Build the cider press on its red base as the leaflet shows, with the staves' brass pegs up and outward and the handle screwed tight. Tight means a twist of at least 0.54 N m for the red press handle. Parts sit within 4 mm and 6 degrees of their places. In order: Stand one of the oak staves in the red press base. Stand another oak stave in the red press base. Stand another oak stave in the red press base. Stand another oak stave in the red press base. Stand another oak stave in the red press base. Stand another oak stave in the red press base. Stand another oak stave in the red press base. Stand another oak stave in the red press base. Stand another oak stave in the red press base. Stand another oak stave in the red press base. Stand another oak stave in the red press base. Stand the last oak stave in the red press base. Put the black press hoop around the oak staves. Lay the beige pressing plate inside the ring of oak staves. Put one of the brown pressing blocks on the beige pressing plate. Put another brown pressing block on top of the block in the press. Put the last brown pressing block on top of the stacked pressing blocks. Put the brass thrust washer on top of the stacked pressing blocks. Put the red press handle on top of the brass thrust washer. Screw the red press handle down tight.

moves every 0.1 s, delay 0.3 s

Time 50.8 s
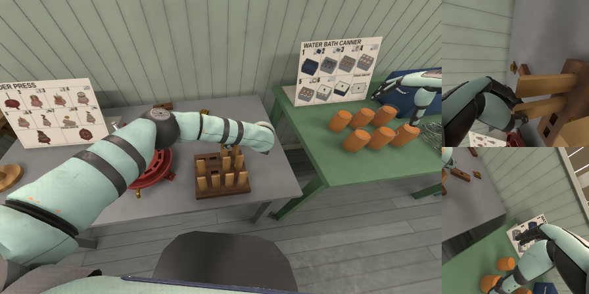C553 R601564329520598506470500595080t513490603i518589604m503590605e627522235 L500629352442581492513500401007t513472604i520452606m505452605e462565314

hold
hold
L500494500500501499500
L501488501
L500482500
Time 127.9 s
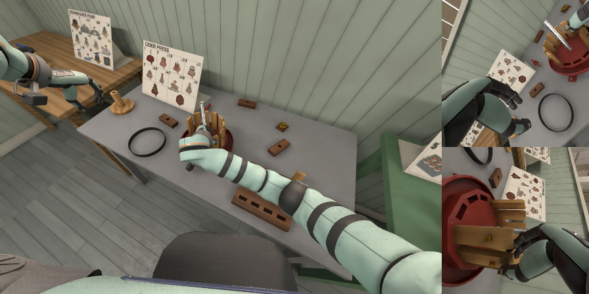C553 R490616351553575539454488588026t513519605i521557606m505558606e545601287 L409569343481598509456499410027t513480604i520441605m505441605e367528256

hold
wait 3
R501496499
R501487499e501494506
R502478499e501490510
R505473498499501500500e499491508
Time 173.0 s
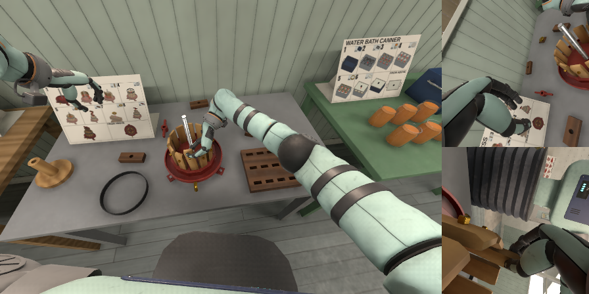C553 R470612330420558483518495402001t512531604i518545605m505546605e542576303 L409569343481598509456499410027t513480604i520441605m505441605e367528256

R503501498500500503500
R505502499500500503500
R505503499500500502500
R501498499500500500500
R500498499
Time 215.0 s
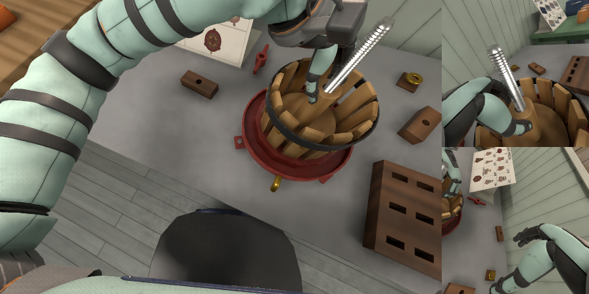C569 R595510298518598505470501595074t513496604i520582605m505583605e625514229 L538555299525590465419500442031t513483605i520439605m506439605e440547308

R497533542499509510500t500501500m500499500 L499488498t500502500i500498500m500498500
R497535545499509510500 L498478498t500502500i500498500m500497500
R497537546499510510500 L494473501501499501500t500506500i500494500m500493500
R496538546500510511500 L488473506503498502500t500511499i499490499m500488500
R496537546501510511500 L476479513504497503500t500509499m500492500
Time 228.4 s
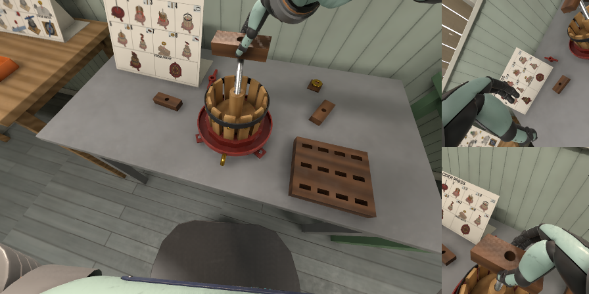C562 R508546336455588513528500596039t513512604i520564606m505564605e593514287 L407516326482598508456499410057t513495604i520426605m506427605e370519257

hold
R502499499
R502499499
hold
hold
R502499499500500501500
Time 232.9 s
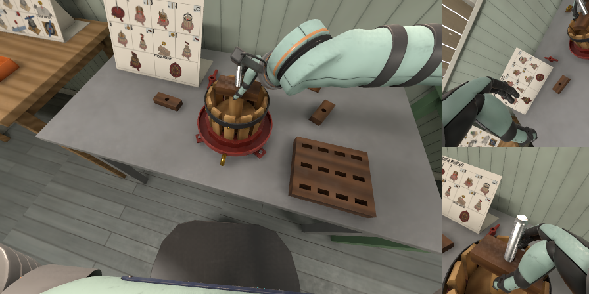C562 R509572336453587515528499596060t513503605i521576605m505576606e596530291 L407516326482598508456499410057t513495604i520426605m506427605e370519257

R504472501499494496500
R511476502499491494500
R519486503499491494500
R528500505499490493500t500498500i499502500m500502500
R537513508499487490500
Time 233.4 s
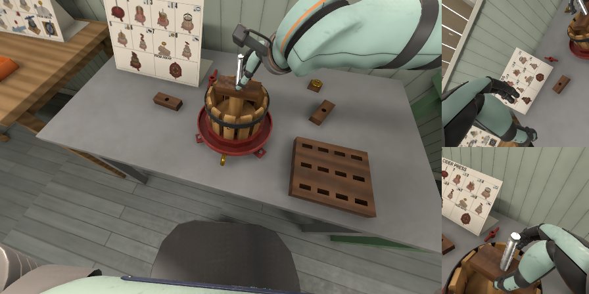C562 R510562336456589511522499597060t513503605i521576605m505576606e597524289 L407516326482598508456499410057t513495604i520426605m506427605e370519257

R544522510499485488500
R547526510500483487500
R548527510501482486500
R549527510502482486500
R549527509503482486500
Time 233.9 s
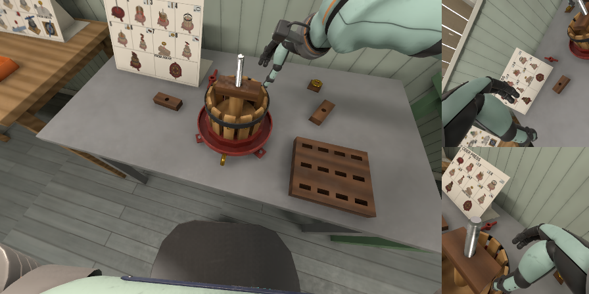C562 R531570341474596499495499600063t513501605i520577605m505577606e609530280 L407516326482598508456499410057t513495604i520426605m506427605e369519257

R549528509504482486500
R549528509505481487500
R549528509505481487500
R549527509506482487500
R550528509508482488500
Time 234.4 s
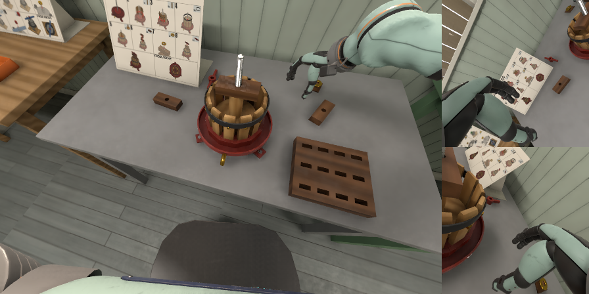C562 R559586347499600500461500592063t513501605i520577605m505577606e618537270 L407516326482598508456500410057t513495604i520426605m506427605e369519257

R546526508508483489500
R542523507508485490500e505509491
R534518505507487492500
R523512503505491495500
R513507501503495497500
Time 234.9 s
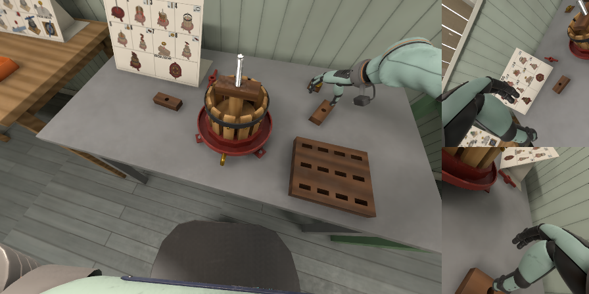C562 R585601352518597516433500575064t513501605i520577605m505578606e622543263 L407516326482598508456499410057t513495604i520426605m506427605e369519257

R505502500
hold
hold
hold
hold
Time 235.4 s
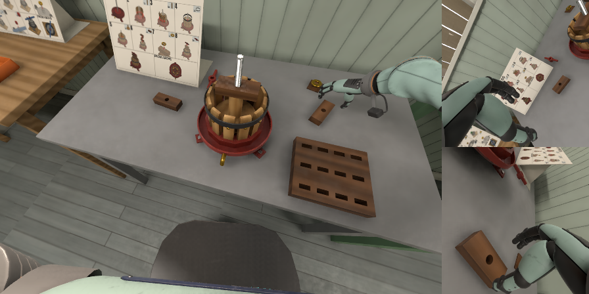C562 R592605354521595522427500568064t513501605i520577605m505578606e623546261 L407516326482598508456499410057t513495604i520426605m506427605e369519257

hold
R498498499
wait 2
R500499499
hold
R500504499
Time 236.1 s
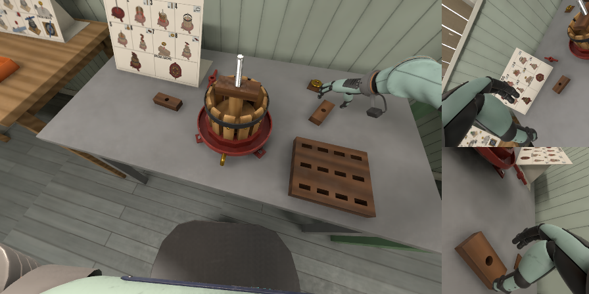C562 R592605354521595522427500568064t513501605i520577605m505578606e623546262 L407516326482598508456499410057t513495604i520426605m506427605e369519257

R501514499
R501522499 L500499499
R501524498
R501522499
R501519499
R500513498
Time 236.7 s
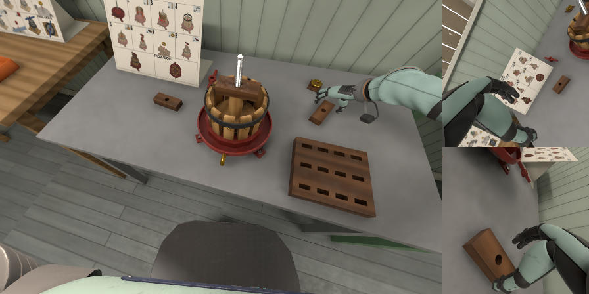C562 R592614353521595522427500568064t513501605i520577605m505578606e622550262 L407516326482598508456499410057t513495604i520426605m506427605e369519257

R500505499
R500500499
hold
hold
R499497500500499499500t500504500i500495500m500495500
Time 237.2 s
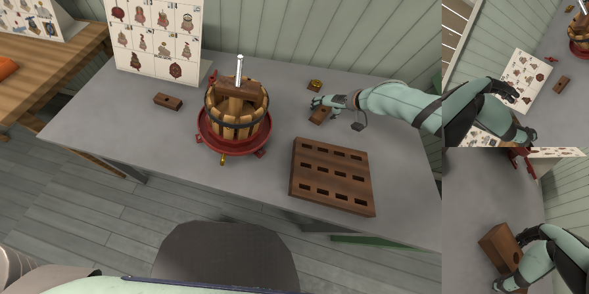C562 R592620353521595522427500568064t513501605i520577605m505578606e622554263 L407516326482598508456499410057t513495604i520426605m506427605e369519257

hold
Rt500504500i500495500m500495500
Rt500504500i500495500m500495500
Rt500504500i500495500m500495500
Rt500504500i500495500m500495500
Rt500504500i500495500m500494500
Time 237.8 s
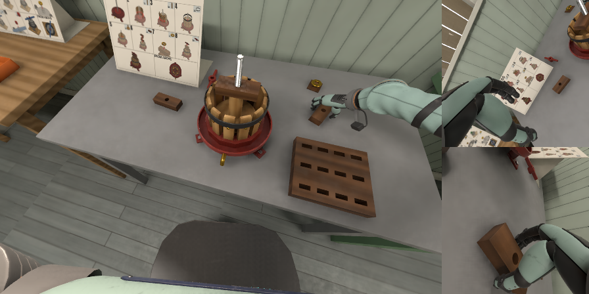C562 R592620354522595522426501568055t513505605i520572605m505572606e622553263 L407516326482598508456499410057t513495604i520426605m506427605e369519257

Rt500504500i500495500m500494500
Rt500504500i500495500m500494500
Rt500500499i500495500m500499500
Rt500503500i500499500m500498499
Rt500510499i500497499m500495498
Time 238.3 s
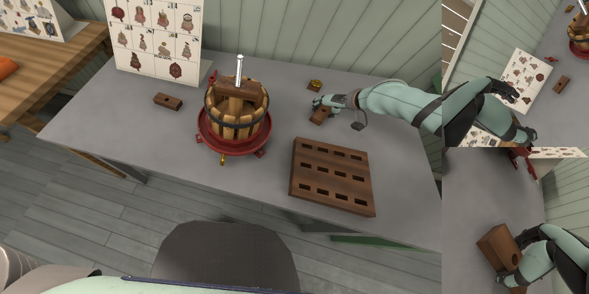C562 R592620354522595522426501568042t513510605i520565605m505565606e622553263 L407516326482598508456499410057t513495604i520426605m506427605e369519257

Rt501517498i500495499m500493498
Rt501518498i500493499m500492498
Rt501518497i499492499m500491498
hold
Ri499491498
Rm499490497
hold
R500496500500500501500
R500492500
R500485499
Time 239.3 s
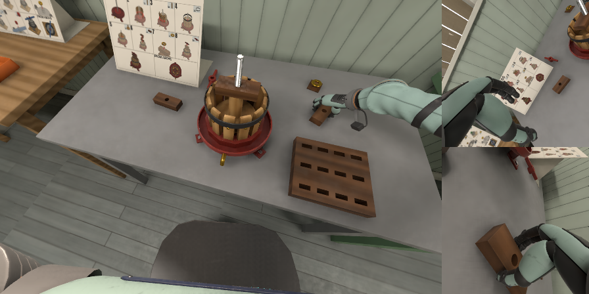C562 R592620354521595522426501568039t513511604i520563605m505563605e622553263 L407516326482598508456499410057t513495604i520426605m506427605e369519257

R499477499
R497465498500498500500
R494454498500496500500
R488446497500494500500
R481442495500493500500e499476501
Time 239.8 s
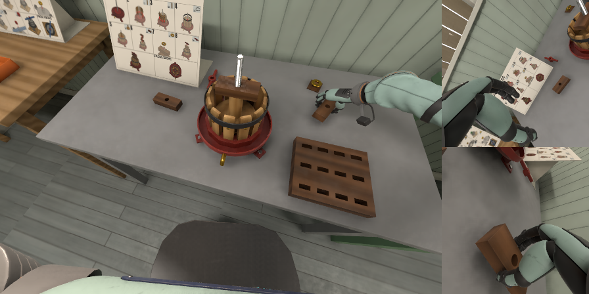C562 R592610354520595523426500567039t513511604i520563605m505563605e623549262 L407516326482598508456499410057t513495604i520426605m506427605e369519257

R472444493500493500500e497477504
R465448491500494501500e495481507
R459455490500494501500
R454460489500493500500
R450465487499493500500
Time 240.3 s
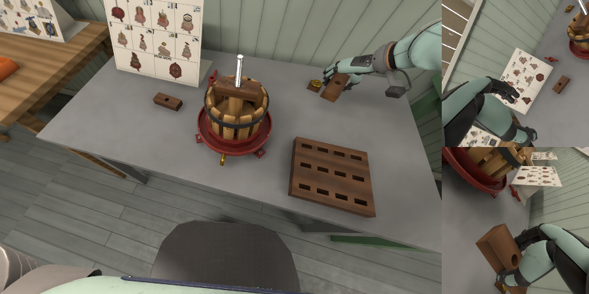C562 R579582351518595525418500558039t513511604i520563605m505563605e622537262 L407516326482598508456499410057t513495604i520426605m506427605e369519257

R447468487499493501500
R447470487500493501500
R447470487500493500500
R447469487500493500500
R448468487500494501500e474482524
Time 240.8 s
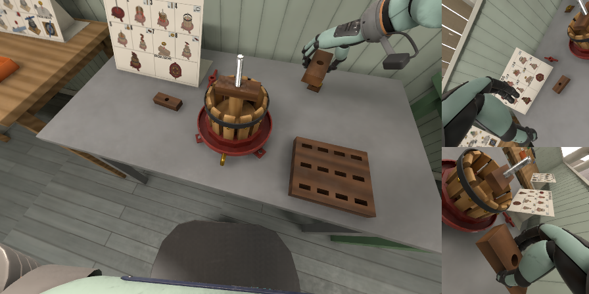C562 R552563345514595527412500547039t513511604i520563605m505563605e616530271 L407516326482598508456499410057t513495604i520426605m506427605e369519257

R449469487500494501500
R450470487500493500500
R452472488500494500500
R457475488500494501500
R467486490501495501500
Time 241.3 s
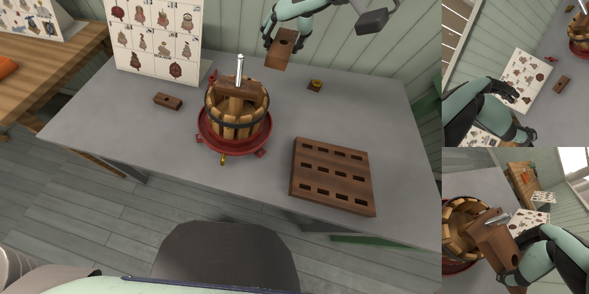C562 R523547339511595528407500536039t513511604i520563605m505563605e602521284 L407516326482598508456499410057t513495604i520426605m506427605e370519257

R479498493501497501500
R490508496i499492499m500491498
R498512498
R501508499500499500500
hold
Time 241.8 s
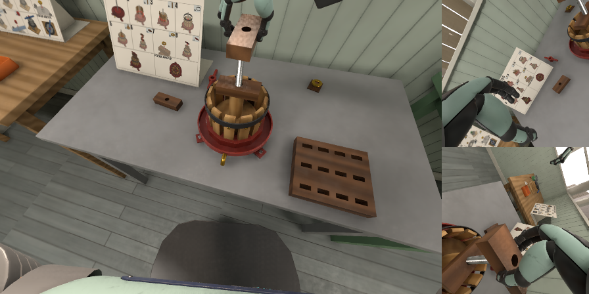C562 R507543336509595529404500529039t513511604i520563605m505563605e592517290 L407516326482598508456499410057t513495604i520426605m506427605e370519257

hold
hold
hold
hold
R503499499
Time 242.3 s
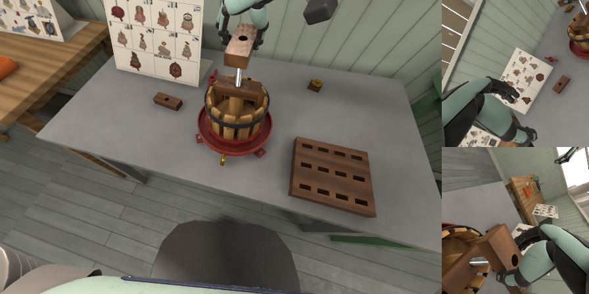C562 R507545336509595529404500528039t513512604i520563605m505563605e592518290 L407516326482598508456499410057t513495604i520426605m506427605e370519257

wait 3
R501499498
R500500498
R500501499501499500500
R500502498501498499500
R500502498
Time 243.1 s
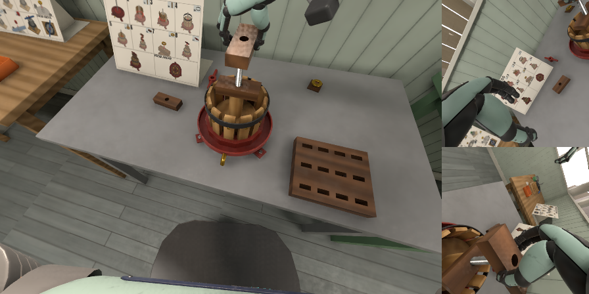C562 R507546335509595529404500528039t513512604i520563605m505563605e592519290 L407516326482598508456499410057t513495604i520426605m506427605e370519257

R500503498
R500504499
R501504499
R501503499
R501503498
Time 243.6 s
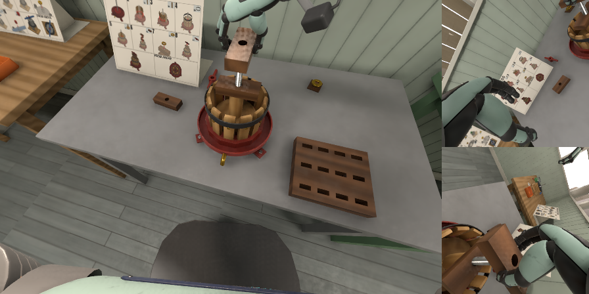C562 R507548335509595530404501526039t513512604i520563605m505563605e592520291 L407516326482598508456499410057t513495604i520426605m506427605e370519257

R501503498t499518497
hold
hold
hold
R502510498
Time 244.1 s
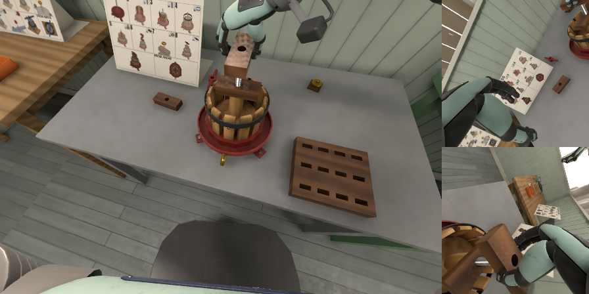C562 R506551335509595530404501527039t512512604i520563605m505563606e592521291 L407516326482598508456499410057t513495604i520426605m506427605e370519257

R502522498
R502526498t502517497
R502524498
R502520498
R502515498
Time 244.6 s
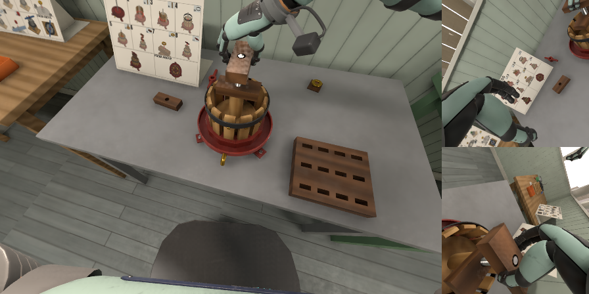C562 R507557335509595530404501527039t511512604i520563605m505563606e594526291 L407516326482598508456499410057t513495604i520426605m506427605e370519257

R502508498499500500500
hold
hold
hold
R501498498
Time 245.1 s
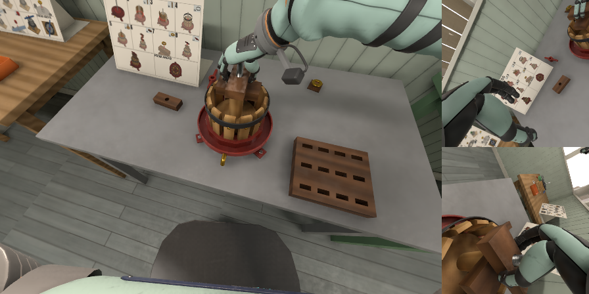C562 R507566335509595530404501526039t511512604i519563605m505563606e594530292 L407516326482598508456499410057t513495604i520426605m506427605e370519257

hold
Rt503517497
hold
Rt502510499i500495499m500494499 L502501500t500504500i500496500m500496500
R502499498t500502500i500499500m500499500 L506510504
Rt500499500i500501500m500501500 L510520508499500499500t500503500
R502497498t500498500i500501500m500501500 L513529513499500498500
R502493498t500498500i500502500m500502500 L516537518499500497500
R502485499t500497500i500502500m500502500 L518543521499499497500
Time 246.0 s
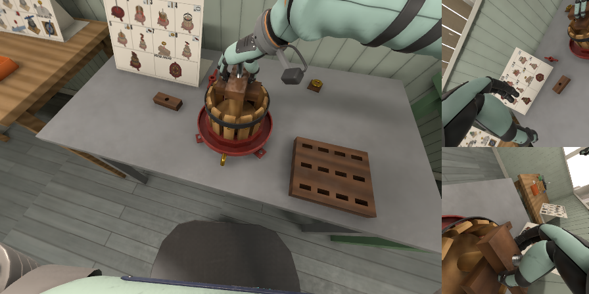C562 R507566335509595530404501526041t511511604i520564605m505565606e594530292 L409520327482598508456499410063t513498604i521423606m506424605e369520257

R503474499500502500500t500493500i500508500m500508499 L519546523499499497500
R507459498500508501500t501493500i500510500m500511499 L519547524500500497500
R514452496499512501500t501495500i500508500m500508499 L519547524500500497500
R526455492499514501500t501498500i500503500m500503500 L519547524499500497500
R538465488498515501500 L520547524499500497500
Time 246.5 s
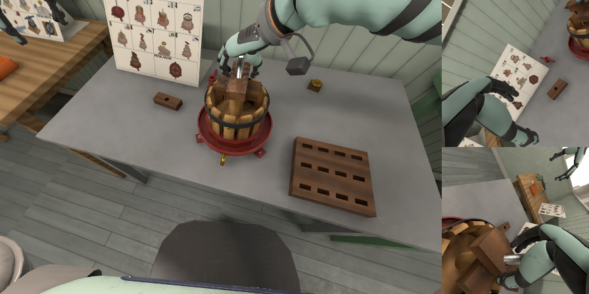C562 R508558335510595529404501529052t511506604i520570606m505571606e594523290 L417542339487599505457499410064t513499604i520422605m506423605e369528264

R551477486498515501500 L520547524500499497500
R559485484498516501500 L520548524500499497500
R561491483498517500500 L520547523499500497500
R561494482498517500500 L520547523499500497500
R561494482498517501500 L519547524500499497500
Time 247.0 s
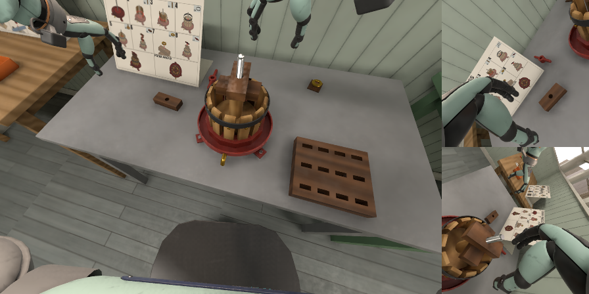C562 R531539328515596523418499557060t512503604i520576606m505576606e608513274 L429572354493600503457499410064t513499604i520422605m506423605e374545278

R562494482498517501500 L518546523500499498500
R562494482498517500500 L516541520500500498500
R561495482498516500500 L514533516500500498500
R560495482499516501500 L510524512
R559495483499517501500 L506514507501499499500
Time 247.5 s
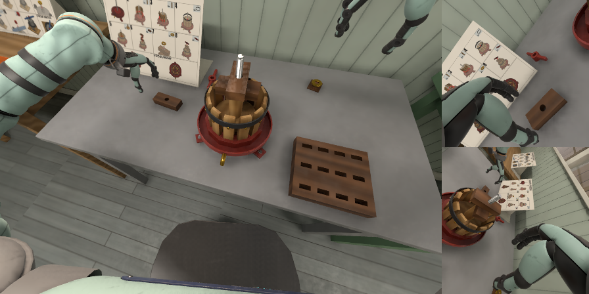C562 R564536319519597515440499580060t512503604i520576606m505576606e622515247 L439597367498600500458499409064t513499604i520422605m506423605e384562288

R555495484499516500500 L502505503
R547495486499513500500 L500501500
R535496490499509500500
R521497494499506500500
R509498497
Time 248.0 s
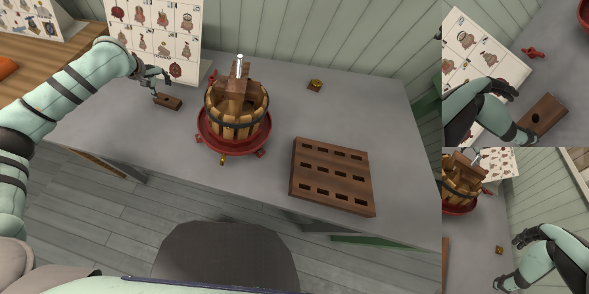C562 R592534311519598509463499593060t512503604i520576606m505576606e626518224 L442605371500600500458500409064t513499604i520422605m506423605e388567290

hold
hold
hold
hold
hold
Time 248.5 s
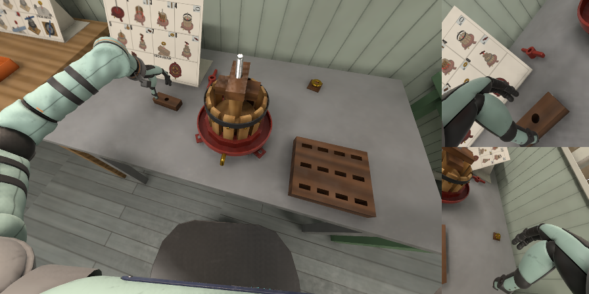C562 R600533309520598506470500595060t512503604i520576606m505576606e626518221 L442605371500600500458500409064t513499604i520422605m506423605e388567290

R498498499 L500498499
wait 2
R499499499
hold
L500501499
L499510499
L499520500
